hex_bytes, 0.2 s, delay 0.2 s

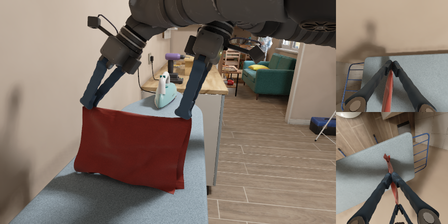R 37 160 458, -34 93 -16, -25 -25 -93, 0. L -185 160 519, -59 80 -5, 25 25 93, 1. Camera 1223, 1 33 94, 100 -2 0

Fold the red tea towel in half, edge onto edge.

8445A58E078B809826FDF785A4E8C586C808841FEC
